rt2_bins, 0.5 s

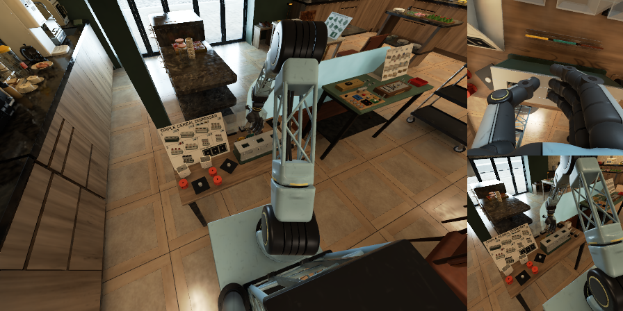R 722 -175 168, -1 6 -100, 22 -97 -6, 16, tips 0 -22 176, 30 17 178, 0 17 178, -30 17 178. Base. Camera 11 181 938, 57 -18 -80, -30 -96 0

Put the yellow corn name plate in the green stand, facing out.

0 139 137 129 132 129 56 231 128 128 128 128 129 128 128 128 128 128 129 128 128 128 128
